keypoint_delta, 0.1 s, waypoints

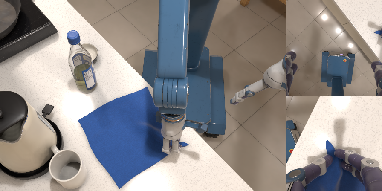R 109 746 284, 16 98 -12, -33 -6 -94, 8, tips 0 -11 145, 12 9 147, -12 19 146. L 309 576 321, 0 100 0, -100 0 8, 126, tips 0 75 145, 12 -74 147, -12 -74 147. Camera 765, 2 86 50, 100 -2 0

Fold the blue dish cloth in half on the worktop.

R499503499500500494504500505t500505500i500494499m500501500 L500500499499501500499501499
